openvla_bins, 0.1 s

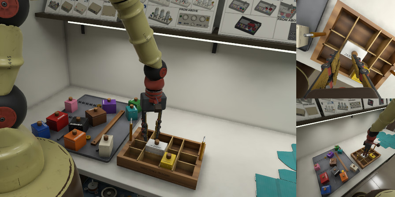R 11 144 954, -5 89 45, 98 -5 21, 34. Base. Camera 1545, 6 -89 -45

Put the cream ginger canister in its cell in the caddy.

111 128 125 128 128 128 66 128 128 128
